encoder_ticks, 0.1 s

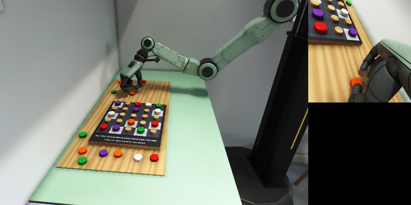R joints 14 37 79 28 -90 -44, 748 -52 32, 0 1 -100, 81 59 0, 21, tips 22 28 129, 23 84 131, 8 52 90, -13 48 80. Torso joints 539. Base. Camera 673 979 527, -4 -87 -48, -100 4 1
2204,2465,2943,2365,1030,1551,21,22,28,129,23,84,131,8,52,90,-13,48,80,539,0,0,2048

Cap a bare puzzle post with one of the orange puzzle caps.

2211,2466,2931,2365,1038,1540,21,22,28,129,23,84,131,8,52,90,-13,48,80,539,0,0,2048
